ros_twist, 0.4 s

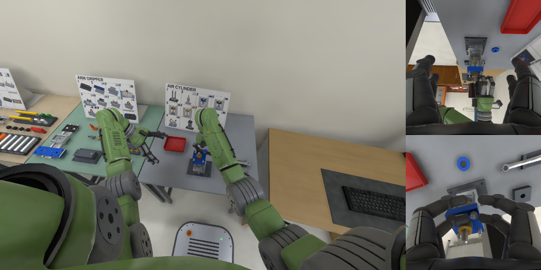R 501 54 151, 0 0 -100, -26 -97 0, 14, tips 18 -16 131, 18 15 131, -18 16 131, -18 -16 130. L 449 281 201, 0 -65 -76, 100 0 0, 126, tips 18 74 147, 18 -74 147, -18 -74 147, -18 74 147. Base. Camera 106 13 838, 58 8 -81, 14 -99 0

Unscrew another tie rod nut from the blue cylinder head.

right_twist: {linear: {x: -0.016, y: -0.022, z: 0.002}, angular: {x: 0.02, y: 0.00, z: -1.50}}
right_gripper: {position: 0.015}
right_thumb: {thumb_x: 0.000, thumb_y: 0.000, thumb_z: 0.000}
right_index: {index_x: 0.000, index_y: 0.000, index_z: 0.000}
right_middle: {middle_x: 0.000, middle_y: 0.000, middle_z: 0.000}
right_ring: {ring_x: 0.000, ring_y: 0.000, ring_z: 0.000}
left_twist: {linear: {x: 0.000, y: 0.000, z: 0.000}, angular: {x: 0.00, y: 0.00, z: 0.00}}
left_gripper: {position: 0.126}
left_thumb: {thumb_x: 0.000, thumb_y: 0.000, thumb_z: 0.000}
left_index: {index_x: 0.000, index_y: 0.000, index_z: 0.000}
left_middle: {middle_x: 0.000, middle_y: 0.000, middle_z: 0.000}
left_ring: {ring_x: 0.000, ring_y: 0.000, ring_z: 0.000}
cmd_vel: {linear: {x: 0.000, y: 0.000}, angular: {z: 0.000}}
